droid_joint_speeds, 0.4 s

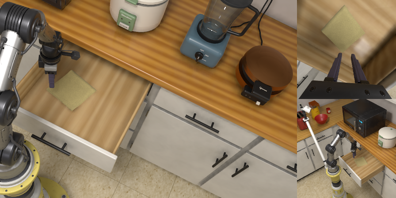R joints -12 8 44 98 0 31 -107, 348 72 820, -1 0 -100, -88 -48 1, 30. Camera -218 -306 1871, 55 2 -84, 38 -89 23

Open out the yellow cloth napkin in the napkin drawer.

[0.02, 0.29, 0.07, -0.20, 0.00, -0.15, -0.10, 0.63]
